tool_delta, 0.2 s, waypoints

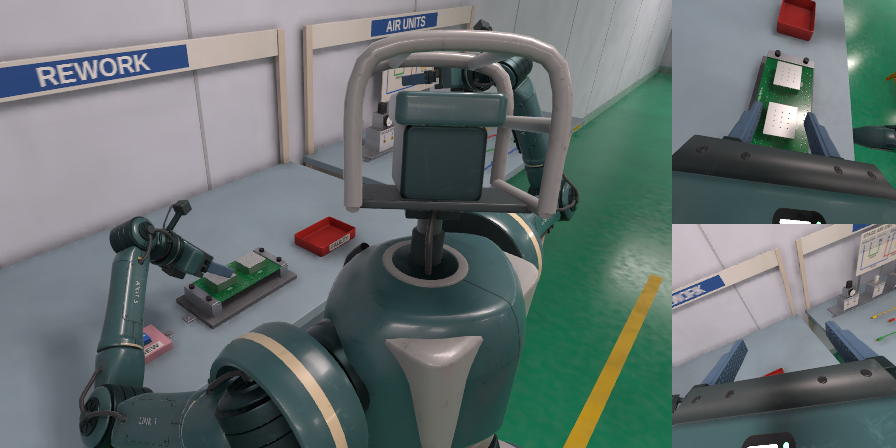R 202 224 1055, -56 26 79, 83 6 56, 110. L -245 566 831, 50 66 56, 75 0 -66, 60. Base. Camera 655, 1 49 87, 100 -1 0

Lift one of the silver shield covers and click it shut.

L484499520501500500499 B500500500
